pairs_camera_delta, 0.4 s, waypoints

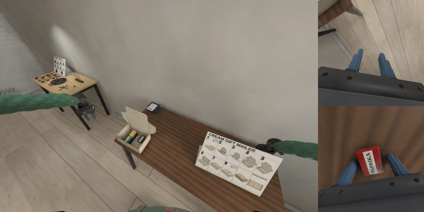R 805 423 871, 0 75 67, -2 67 -75, 77. L -573 105 898, 0 75 67, -94 22 -26, 39. Base. Head 0 41. Camera 908, 0 -75 -67

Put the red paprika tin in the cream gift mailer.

R: position x=+0 y=+0 z=+0 rotation rx=-0.1 ry=+0.3 rz=+0.3 grip=-11 | L: position x=+0 y=+0 z=+0 rotation rx=+0.0 ry=+0.1 rz=-0.1 | base forward=+0 left=+0 turn_left=+0.0 | head pan=+0.5 tilt=+0.1
